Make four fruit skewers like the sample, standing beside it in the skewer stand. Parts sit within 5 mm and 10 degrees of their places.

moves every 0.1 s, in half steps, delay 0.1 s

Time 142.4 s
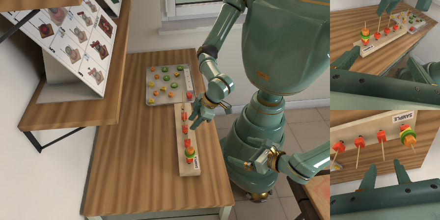C546 R514692412454589498503500400042e538657484 L556690378440545566574500568110e652660377

R501502553490518486497
R503500561487520483500
R502502567485522481500e503534561
R501502570485524481500
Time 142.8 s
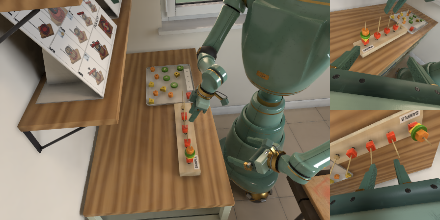C546 R515692423464593496490492401040e539663492 L556690378440545566574500568110e652660377

R499502570487524481500
R500502568487524481500
R502500567487524481503
R500500568487524481500e496512569
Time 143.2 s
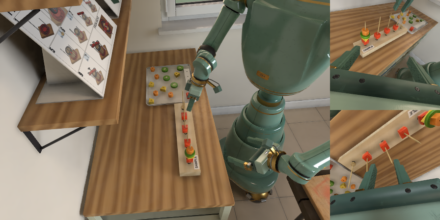C546 R515693438476597490471483406040e540670506 L556690378440545566574500568110e652660377

R498502568486524479496e483502580
R499502570485524479497
R501502570485524479500
R503502569486522479500
